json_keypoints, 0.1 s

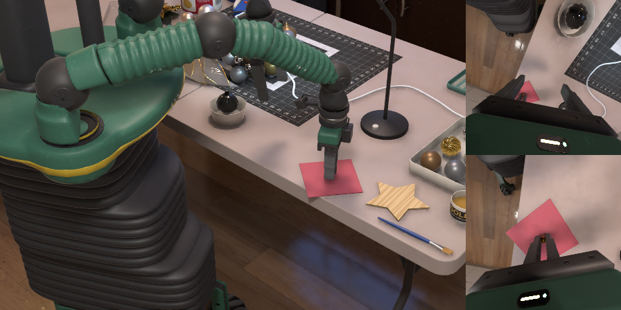R 551 104 760, 0 0 -100, 0 100 0, 14. L 381 210 910, 17 -4 -99, 21 98 0, 90. Base. Camera 795 -1320 1882, -26 76 -60, 95 30 -4
{"right": {"points": [550.3, 104.2, 879.5, 550.5, 86.8, 759.6, 550.5, 120.5, 759.4]}, "left": {"points": [361.1, 214.0, 1027.8, 392.8, 263.1, 909.5, 369.7, 156.0, 909.7]}, "base": [0.0, 0.0, 0.000]}

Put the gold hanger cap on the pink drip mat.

{"right": {"points": [550.2, 104.0, 876.2, 550.4, 93.5, 756.3, 550.4, 113.5, 756.2]}, "left": {"points": [361.2, 213.9, 1027.8, 392.8, 263.2, 909.6, 369.8, 156.0, 909.6]}, "base": [0.2, 0.1, 0.000]}
